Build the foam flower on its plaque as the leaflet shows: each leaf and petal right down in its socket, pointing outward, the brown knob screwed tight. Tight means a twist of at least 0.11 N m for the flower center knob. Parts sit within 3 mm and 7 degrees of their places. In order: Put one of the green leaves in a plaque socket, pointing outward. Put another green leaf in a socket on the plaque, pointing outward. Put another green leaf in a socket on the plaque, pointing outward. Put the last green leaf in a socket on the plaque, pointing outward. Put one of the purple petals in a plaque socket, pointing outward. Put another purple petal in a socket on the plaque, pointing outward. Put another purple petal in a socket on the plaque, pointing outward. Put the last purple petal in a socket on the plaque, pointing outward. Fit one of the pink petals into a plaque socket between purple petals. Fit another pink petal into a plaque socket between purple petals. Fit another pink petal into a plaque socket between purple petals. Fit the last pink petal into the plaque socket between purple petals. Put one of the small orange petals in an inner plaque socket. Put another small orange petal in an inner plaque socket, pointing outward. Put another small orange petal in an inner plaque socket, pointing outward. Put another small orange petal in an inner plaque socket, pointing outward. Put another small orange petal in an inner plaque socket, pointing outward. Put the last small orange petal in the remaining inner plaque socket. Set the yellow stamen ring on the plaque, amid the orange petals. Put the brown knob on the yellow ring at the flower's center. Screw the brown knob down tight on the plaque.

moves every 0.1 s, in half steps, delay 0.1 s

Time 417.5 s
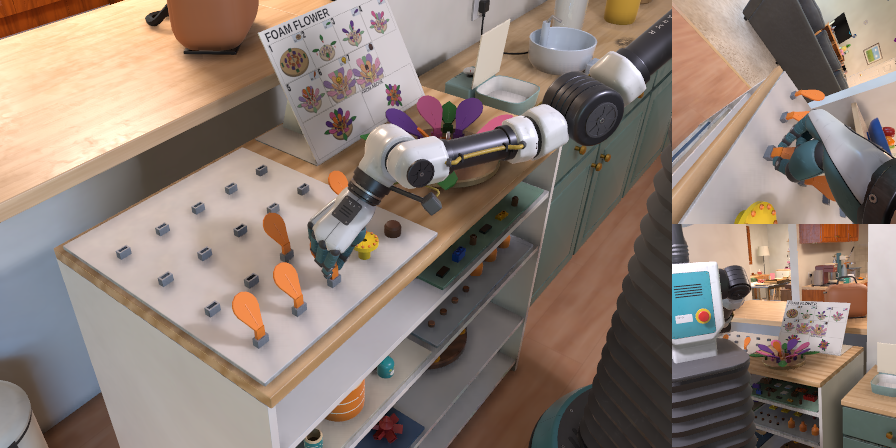C537 R494684467478596517437499423004t515533624i516558626m507544564r490541557l479540552e595626495

R502476500m500500499r500502499l500501499
R502474500
R502472498
R504468496
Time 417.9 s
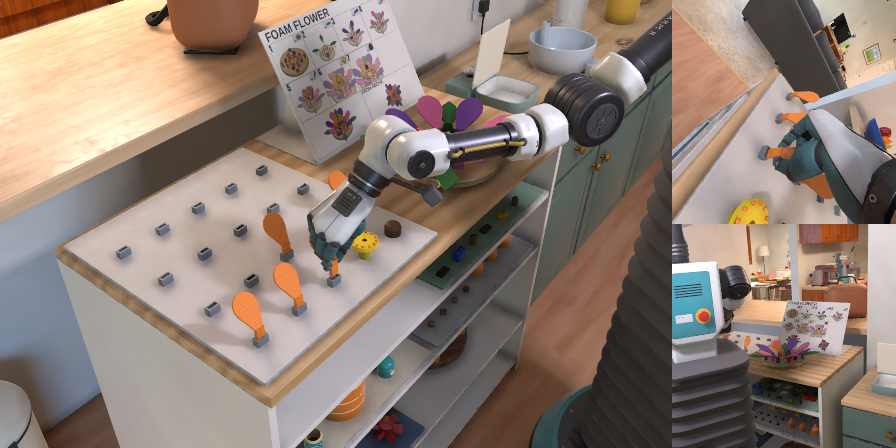C537 R494680467478596517437499423004t515533624i516558626m507545563r490543556l478541551e596627495

R504460496
R504450498
R504440500
R506434502502500500500
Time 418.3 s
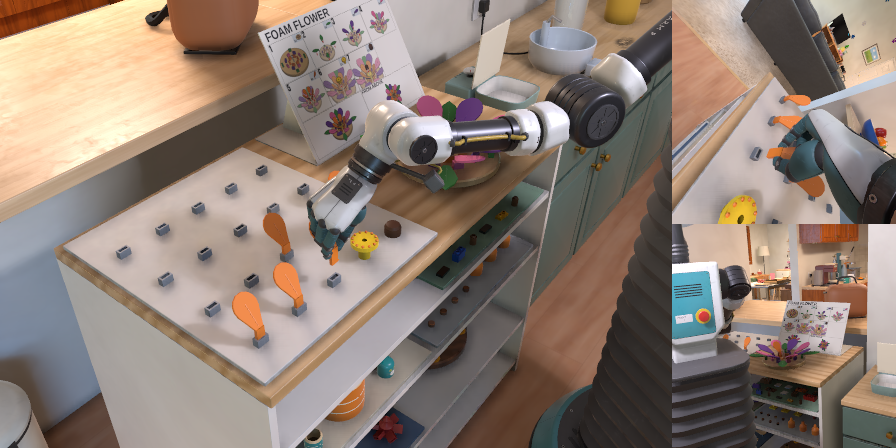C537 R494674467478596517437499423004t515533624i516558626m507545563r490543556l478542550e596627495

R508434503504500498500
R508446503506500495500
R508460505507500493500
R506478504505500492500
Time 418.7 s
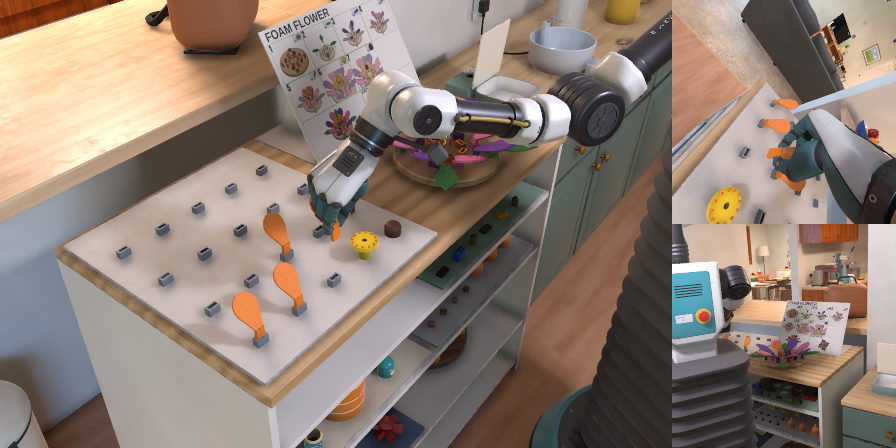C537 R495661468479596519437502423004t515533624i516558626m507545563r490543556l478542550e595626494

R504490502502500496500
hold
hold
hold
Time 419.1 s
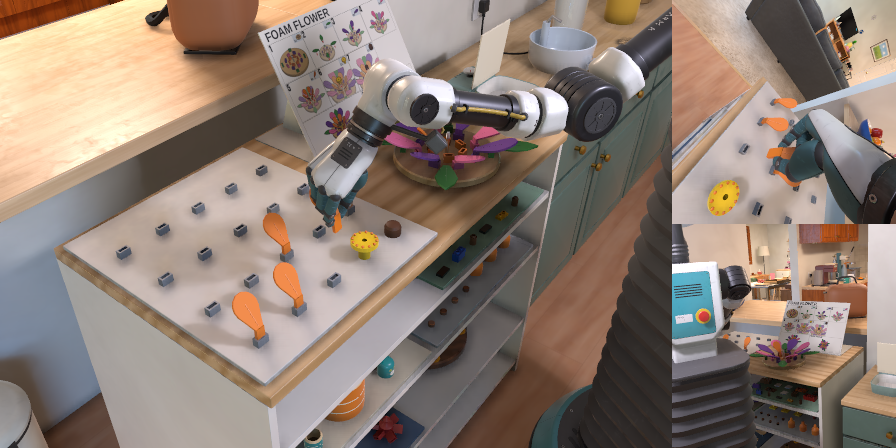C537 R495659469482596521437505423004t515533624i516558626m507545563r490543556l478542550e594624494

B500501497
B498502487
B495504472
B493507458
B491509446
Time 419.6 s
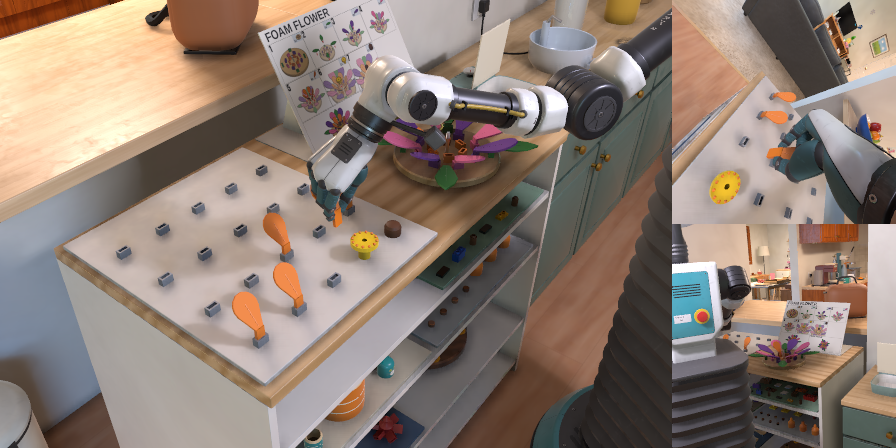C537 R496659475483596522434506425004t515533624i516558626m507545563r490543556l478542550e596624497

B490511437
B489512429
B488512427
B488512427
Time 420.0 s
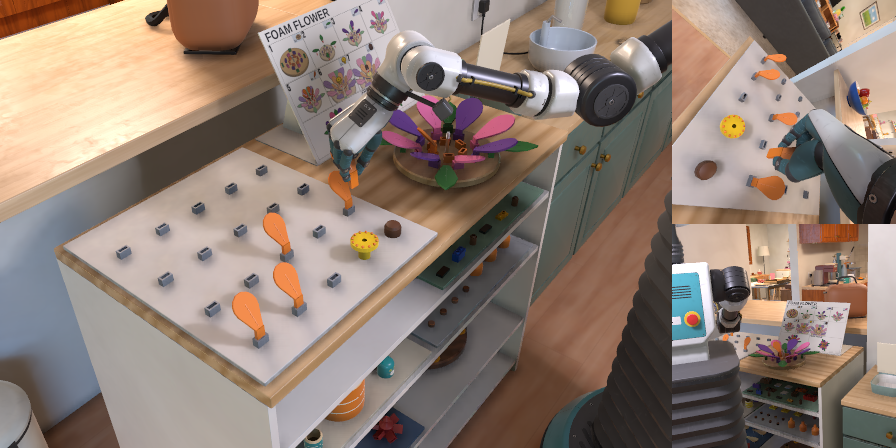C537 R504659505487596525421505439004t515533624i516558626m507545563r490543556l478542550e606624508

B489512432
B490511439
B492509448
B494506461
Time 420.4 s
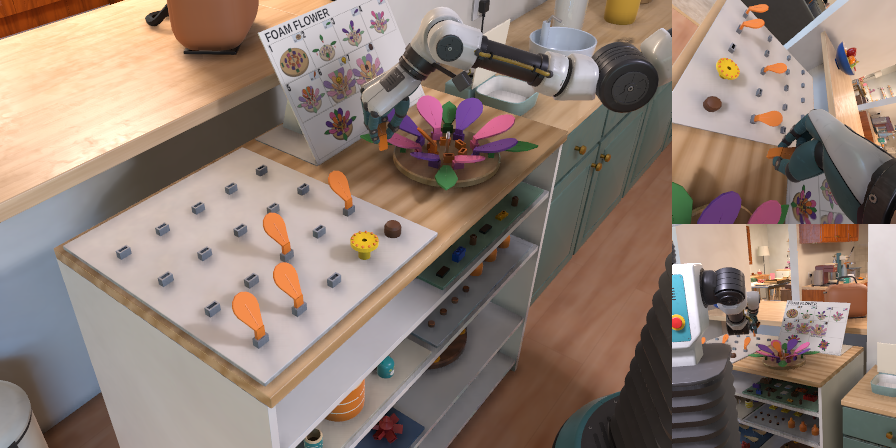C537 R519659537493596527410505456004t515533624i516558626m507545563r490543556l478542550e619624519

B496504475
B498502488
hold
hold
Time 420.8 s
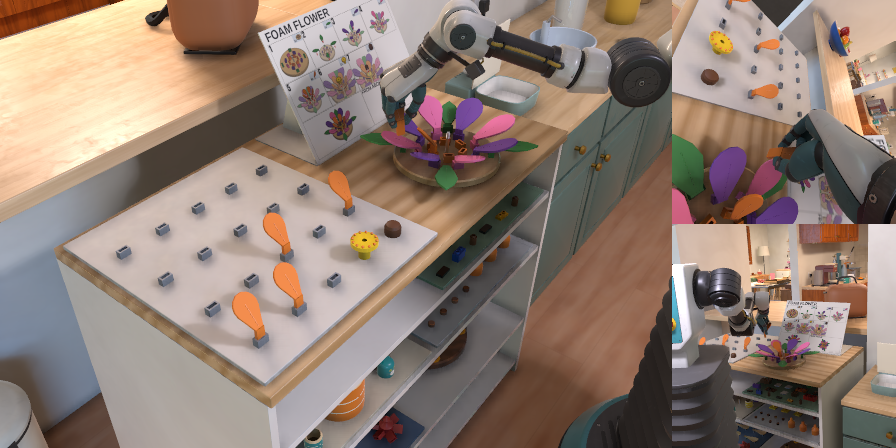C537 R527659548495596527407505464004t515533624i516558626m507545563r490543556l478542550e625623522

hold
hold
R515490511498506500500
R528486528494512498500
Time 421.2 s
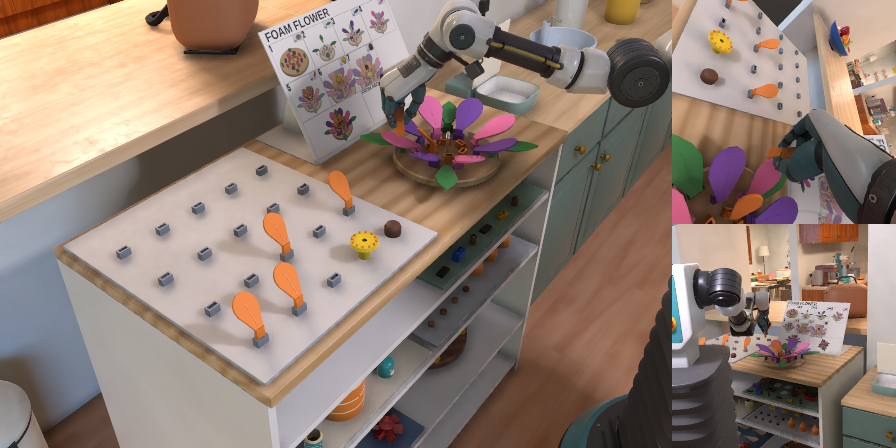C537 R527659548495596527407505464004t515533624i516558626m507545563r490543556l478542550e625624522

R538484547490516495500
R544484556488518495500
R555484565488522497500
R562482569490524497500
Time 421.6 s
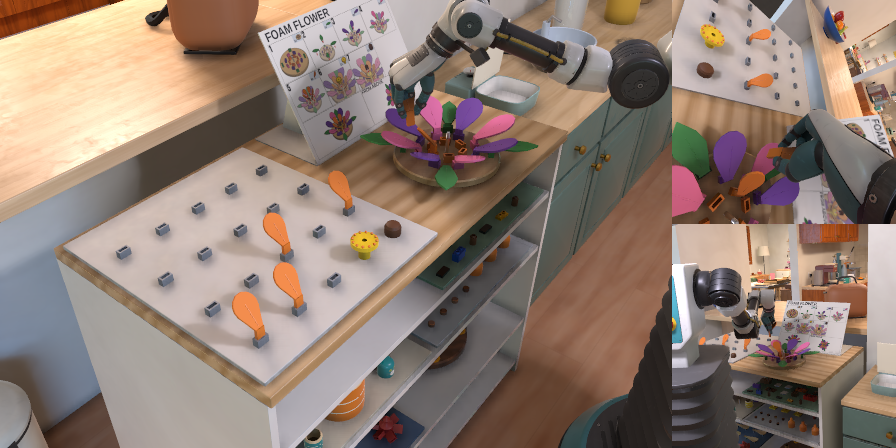C537 R533657556499598522404506472004t515533624i516558626m507545563r490543556l478542550e628627528

R566486574490526495500
R564494574492526495500
R561516567494522496500
R553540557496518498500
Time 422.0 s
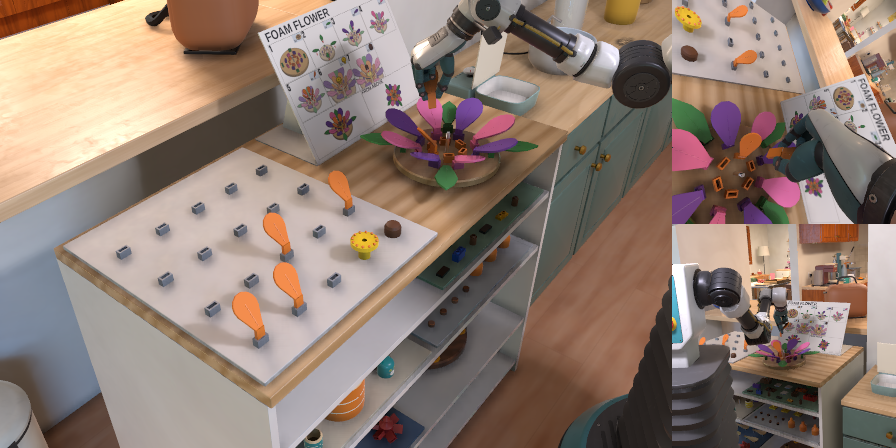C537 R546655571505599515401506489004t515533624i516558626m507545563r490543556l478542550e635632539

R539560537498514498500
R520566520500508498500
R510562505
R504552500
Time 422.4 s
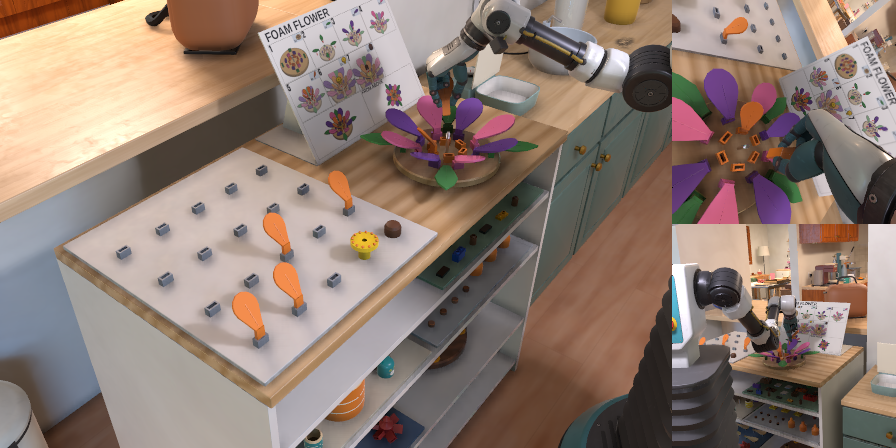C537 R554666580508599512400508499004t515533624i516558626m507545563r490543556l478542550e643637544

R502538496
R502526496
R502512496
hold
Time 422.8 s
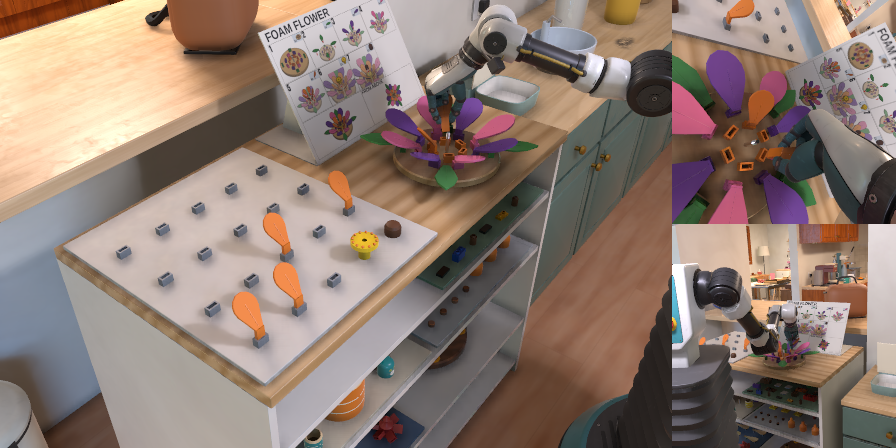C537 R554675580508599513400508499004t515533624i516558626m507545563r490543556l478542550e645639543

hold
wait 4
R502496500
hold
hold
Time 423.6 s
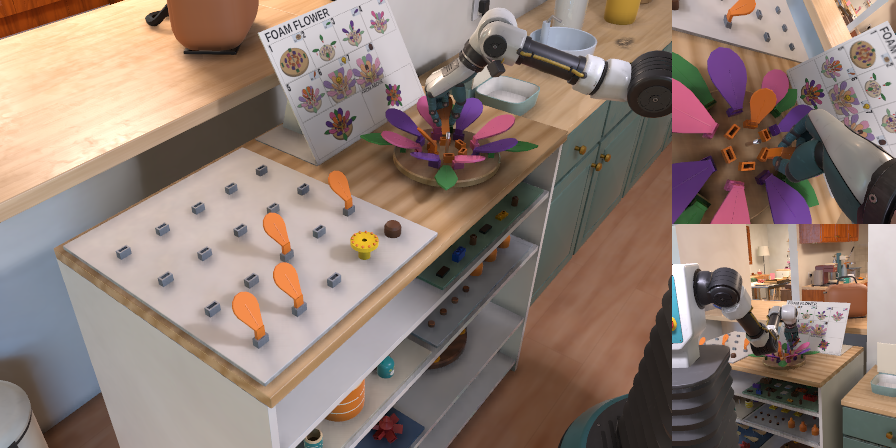C537 R554676580508599513400508499004t515533624i516558626m507545563r490543556l478542550e645639543

hold
R504502498
R506508500502502502500
R506508500
R502504500
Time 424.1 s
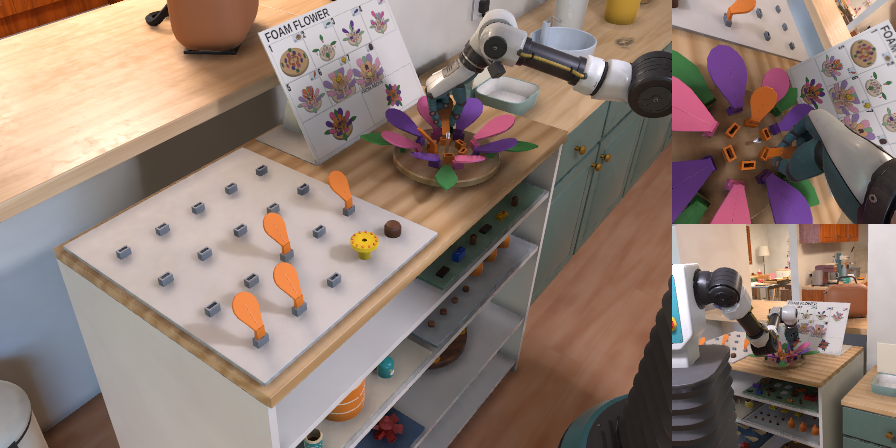C537 R554677581508599513400508500004t515533624i516558626m507545563r490543556l478542550e646639543

R500502500500500502500
R500502498
R502500498504500502500
R502500494510500505500
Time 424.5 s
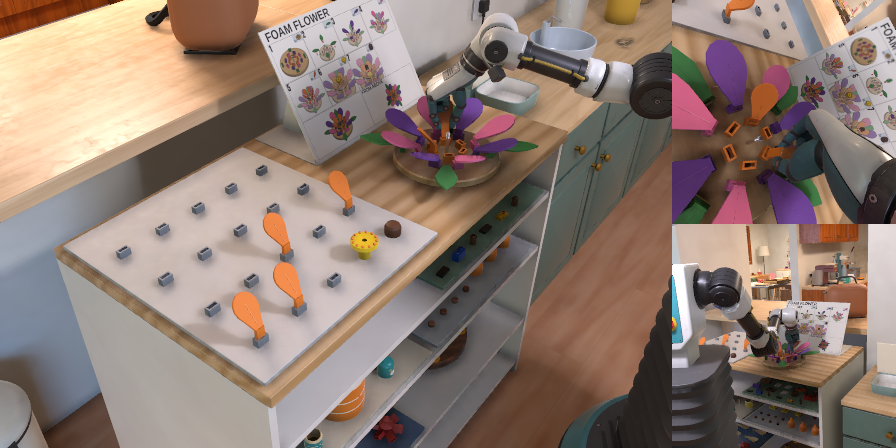C537 R554678581507599513400507500004t515533624i516558626m507545563r490543556l478542550e646640543

R505502490517502507500
R505502488521502510500
R507504487523502510500
R507506487523500510500
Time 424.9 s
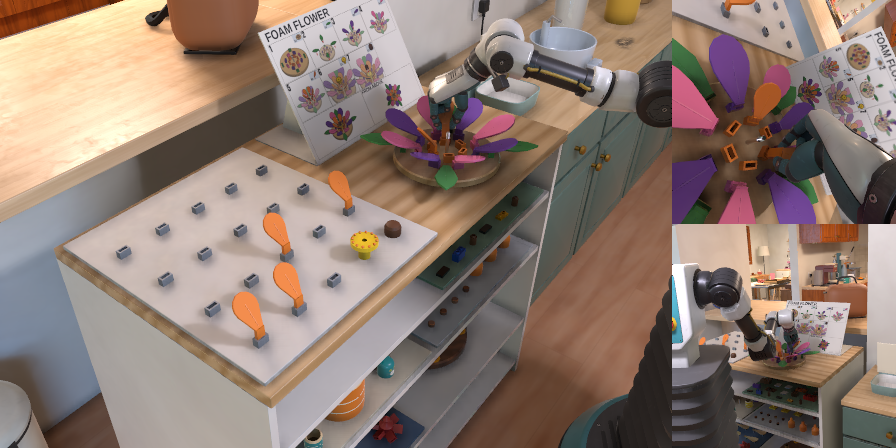C537 R555678580502597523400502502004t515533624i516558626m507545563r490543556l478542550e649643539

R505504490515500507500
R502504494
R502504498502500500500
hold
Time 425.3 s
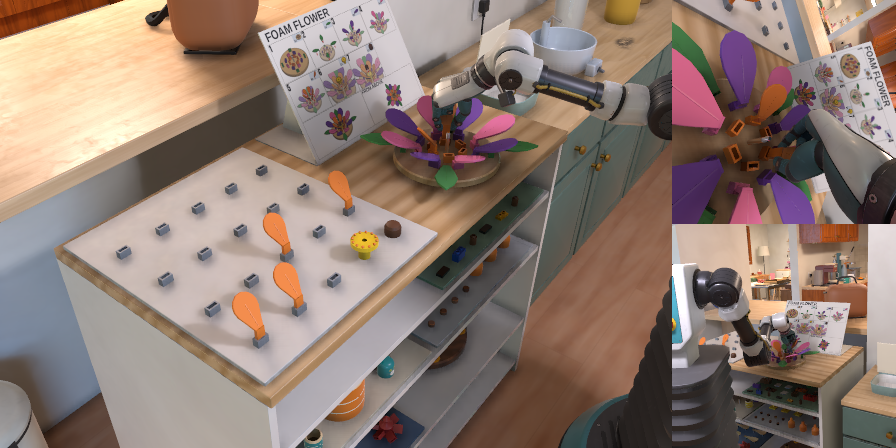C537 R555678579497594533400497502004t514533624i516558626m507545563r490543556l478542550e653647535

hold
R502498498
R500492498498500498500
R498490502486498495500
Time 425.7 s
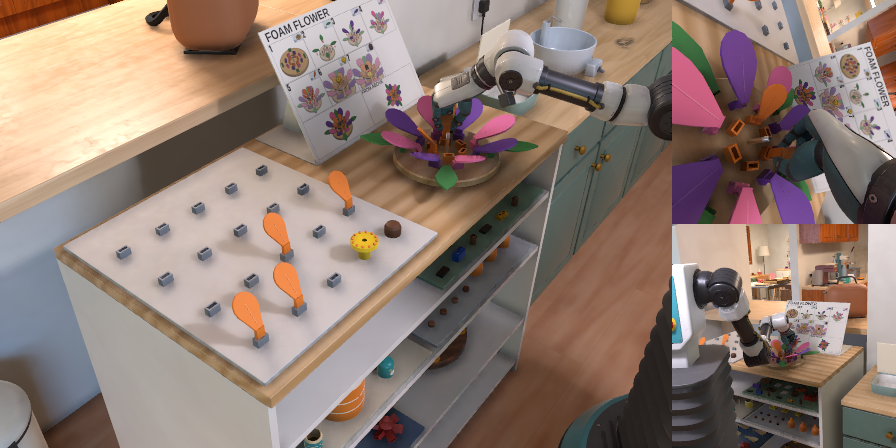C537 R555678579497594534400496502004t514533624i516558626m507545563r490543556l478542550e653647535

R497488508477498490500
R497488510469498489500
R499492508469498489500
R500494504479498492500
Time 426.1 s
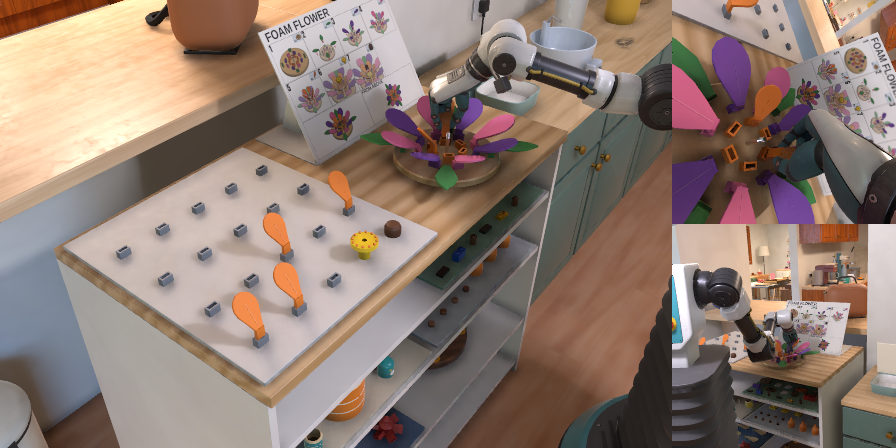C537 R555677580502598520400502501004t515533624i516558626m507545563r490543556l478542550e649643540

hold
hold
hold
hold
